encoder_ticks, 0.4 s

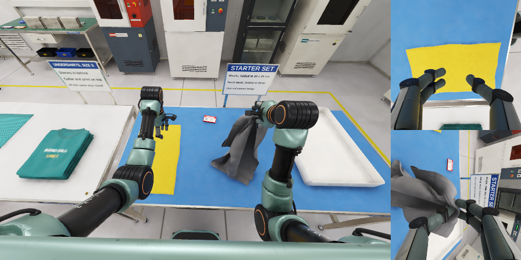R joints 16 -1 131 -1 -102 -1, 552 -237 431, 71 0 -71, 71 0 71, 0, tips 0 -10 143, 12 7 144, -12 6 144. L joints 35 -8 76 -7 -111 -5, 586 177 258, 0 0 -100, -99 12 0, 38, tips 0 28 146, 12 -27 146, -12 -27 146. Torso joints 899. Base. Head 1 51. Camera 131 1 854, 62 1 -78, 2 -100 0
2229,2036,3543,2035,887,2040,0,0,-10,143,12,7,144,-12,6,144,2449,1954,2912,1964,783,1993,38,0,28,146,12,-27,146,-12,-27,146,899,0,0,2048,2060,2633

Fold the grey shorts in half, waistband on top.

2224,2034,3543,2033,893,2039,0,0,6,135,12,-4,139,-12,-4,139,2447,1954,2910,1964,788,1993,37,0,28,146,12,-27,146,-12,-28,146,932,0,0,2048,2060,2633
